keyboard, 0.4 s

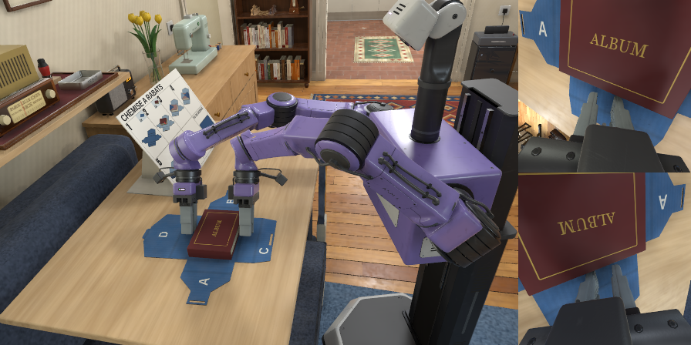R -230 655 770, -6 88 -47, -12 -48 -87, 22. L -78 655 752, -7 89 -46, 14 46 88, 22. Base. Camera 685, -4 54 84, 100 7 0

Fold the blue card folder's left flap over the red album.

R> d8 r36 w24 i1 e12 l5 z13 L> a10 r34 s24 i4 e13 l3 z13
